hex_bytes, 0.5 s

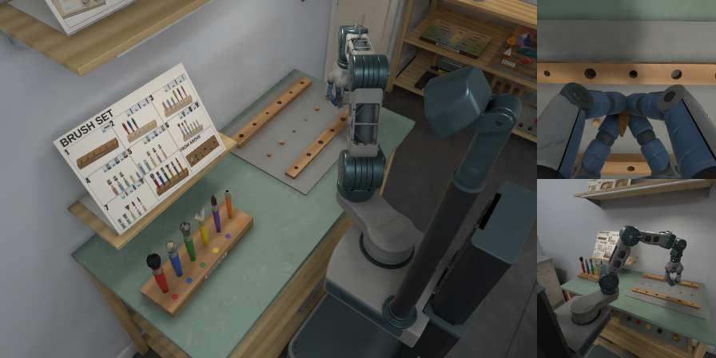R 254 1026 1242, 0 100 1, -99 0 -14, 6, tips 0 -12 156, 10 0 156, 0 12 156, -16 0 157. Base. Camera 1184, 0 76 65, 100 0 0

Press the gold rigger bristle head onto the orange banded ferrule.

B4CB4C6D47FE7FF7F2FFF800800800800800800800800800800800800800800800
